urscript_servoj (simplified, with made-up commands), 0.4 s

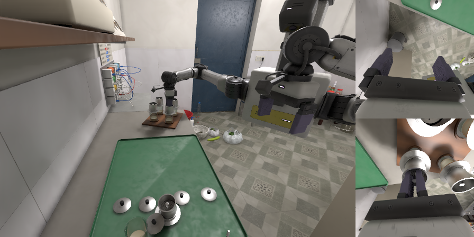R joints 82 119 -81 123 -85 90 -137, 213 -585 950, 0 0 -100, -63 -78 0, 10. L joints 110 25 -80 95 111 -106 44, 475 71 1153, 0 0 -100, -52 -86 0, 94. Torso joints 238. Base. Camera 940 123 1329, -68 -59 -43, -66 75 2
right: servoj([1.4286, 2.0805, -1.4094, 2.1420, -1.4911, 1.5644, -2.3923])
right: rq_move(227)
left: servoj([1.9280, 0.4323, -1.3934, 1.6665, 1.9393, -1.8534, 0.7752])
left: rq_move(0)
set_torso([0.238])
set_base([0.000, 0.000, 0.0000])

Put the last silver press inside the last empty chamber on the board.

right: servoj([1.4209, 2.0781, -1.4370, 2.1418, -1.5076, 1.5336, -2.3918])
right: rq_move(254)
set_base([0.000, 0.000, -0.0001])
